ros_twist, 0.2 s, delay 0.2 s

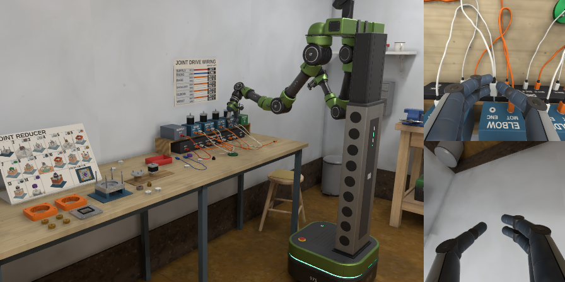R 493 -494 1170, 69 -41 -59, 34 91 -23, 25, tips 0 -21 145, 12 20 146, -12 20 146. L 650 256 964, 1 0 -100, 4 100 0, 6, tips 0 11 143, 12 -11 145, -12 -13 146. Base. Camera -946 2137 1443, 67 -71 -24, -73 -69 0

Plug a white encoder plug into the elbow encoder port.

right_twist: {linear: {x: -0.003, y: -0.001, z: 0.001}, angular: {x: 0.00, y: 0.00, z: 0.00}}
right_gripper: {position: 0.024}
right_thumb: {thumb_x: 0.000, thumb_y: 0.000, thumb_z: 0.000}
right_index: {index_x: 0.000, index_y: 0.000, index_z: 0.000}
right_middle: {middle_x: 0.000, middle_y: 0.000, middle_z: 0.000}
left_twist: {linear: {x: 0.000, y: 0.000, z: 0.000}, angular: {x: 0.00, y: 0.00, z: 0.00}}
left_gripper: {position: 0.000}
left_thumb: {thumb_x: 0.000, thumb_y: 0.000, thumb_z: 0.000}
left_index: {index_x: 0.000, index_y: 0.000, index_z: 0.000}
left_middle: {middle_x: 0.000, middle_y: 0.000, middle_z: 0.000}
cmd_vel: {linear: {x: 0.000, y: 0.000}, angular: {z: 0.00}}
